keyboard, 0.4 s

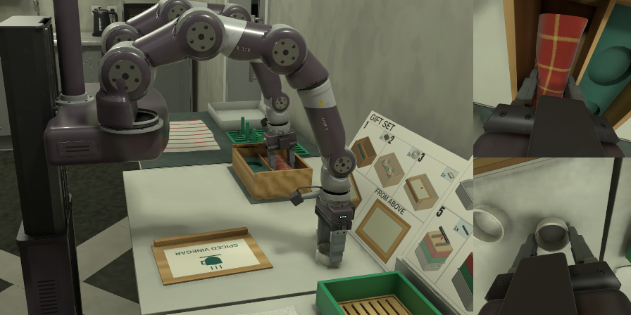R 230 606 1030, 0 100 0, 24 0 -97, 60. L 158 589 1497, 13 99 3, -96 13 -25, 51. Base. Camera 1486, 1 35 94, 100 -2 0

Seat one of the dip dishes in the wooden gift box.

R> a18 r45 w59 x10 L> a4 r37 s1 j1
